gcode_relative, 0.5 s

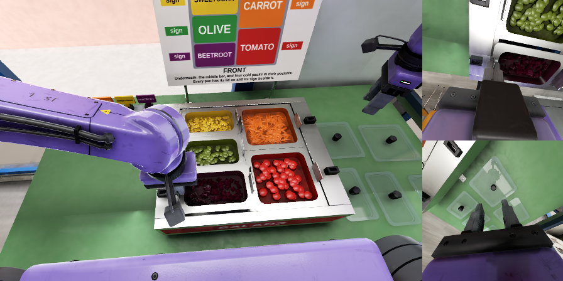R 449 -455 972, -1 0 -100, 87 -50 -1, 40. L 268 58 930, 0 -1 -100, 0 -100 1, 3. Base. Head -4 58. Camera 119 -5 1361, 53 -4 -85, -7 -100 0

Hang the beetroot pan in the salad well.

T2 G91 G1 X-0.2 Y0.2 Z-12.4 A0.0 B0.0 C0.0 S0.1
